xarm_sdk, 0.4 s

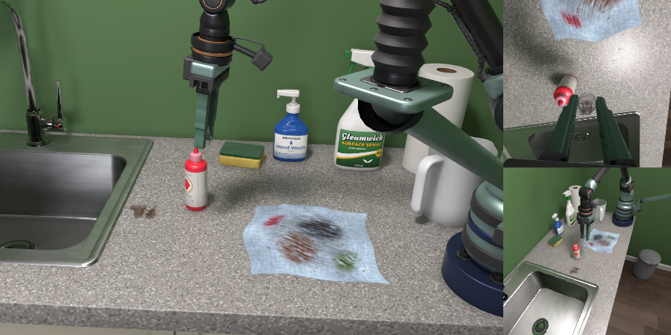R 440 251 173, 8 5 -100, -50 87 0, 26. Camera -197 766 527, 63 -63 -45, -69 -72 4
arm.set_servo_cartesian([440.0, 251.3, 173.0, -180.0, 5.4, -150.0])
arm.set_gripper_position(274)

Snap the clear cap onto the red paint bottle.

arm.set_servo_cartesian([487.0, 223.1, 171.6, -180.1, 9.5, -155.6])
arm.set_gripper_position(0)
